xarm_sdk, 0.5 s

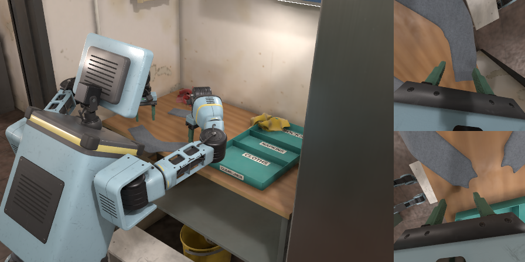R 611 -63 83, 1 13 -99, 99 -11 0, 64. L 585 227 95, -1 0 -100, -77 64 0, 64. Base. Camera -620 -1073 969, 68 56 -47, 63 -77 0
right.set_servo_cartesian([611.4, -62.8, 83.3, -179.9, -7.3, 83.7])
right.set_gripper_position(495)
left.set_servo_cartesian([585.0, 226.8, 95.4, 179.8, -0.3, -129.5])
left.set_gripper_position(492)
base.move(0.0, 0.0, 0.0)

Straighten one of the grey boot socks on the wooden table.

right.set_servo_cartesian([630.2, -22.8, 68.6, -179.6, -9.8, 81.4])
right.set_gripper_position(391)
left.set_servo_cartesian([601.8, 269.3, 74.1, 179.9, -0.2, -111.2])
left.set_gripper_position(386)
base.move(0.2, -0.2, 0.0)
